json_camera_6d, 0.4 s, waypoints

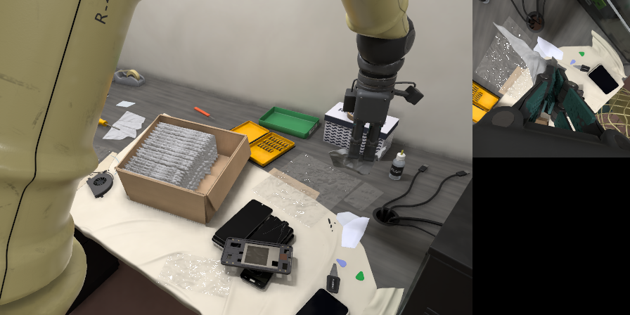R 261 -14 675, 7 80 60, -35 58 -73, 2. Camera 667, -5 -80 -60
{"arm": {"position": [0.261, -0.014, 0.675], "rotation": [0.933, 0.162, -0.321, -0.353, 0.583, -0.732], "gripper": 0.002}}

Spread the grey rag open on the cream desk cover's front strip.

{"arm": {"position": [0.181, -0.052, 0.675], "rotation": [0.990, 0.039, -0.137, -0.132, 0.606, -0.785], "gripper": 0.000}}
